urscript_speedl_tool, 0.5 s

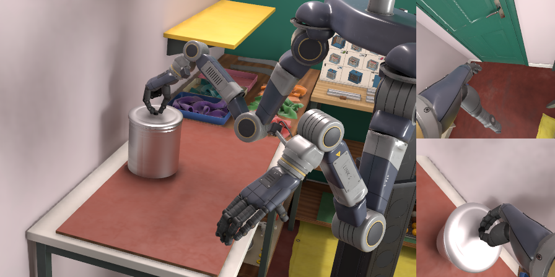R -108 686 1673, -1 100 4, -100 -1 0, 10, tips 15 33 124, 23 60 125, 7 58 125, -11 43 56, -22 42 51. L 147 609 906, 0 100 0, 86 0 50, 96, tips 15 29 113, 21 -123 113, 4 -123 114, -13 -124 111, -29 -119 91. Base. Camera 910, 4 42 91, 100 -9 0

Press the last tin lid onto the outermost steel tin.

speedl(in_tool([0.000, 0.000, 0.011, -0.01, -0.02, 0.00]), a=5) # right
rq_move(255) # right
set_thumb([0.000, 0.000, 0.000]) # right
set_index([0.000, 0.000, 0.000]) # right
set_middle([0.000, 0.000, 0.000]) # right
set_ring([0.000, 0.000, 0.000]) # right
set_little([0.000, 0.000, 0.000]) # right
speedl(in_tool([0.000, 0.000, 0.000, 0.00, 0.00, 0.00]), a=5) # left
rq_move(0) # left
set_thumb([0.000, 0.000, 0.000]) # left
set_index([0.000, 0.000, 0.000]) # left
set_middle([0.000, 0.000, 0.000]) # left
set_ring([0.000, 0.000, 0.000]) # left
set_little([0.000, 0.000, 0.000]) # left
set_base([0.000, 0.000, 0.000])
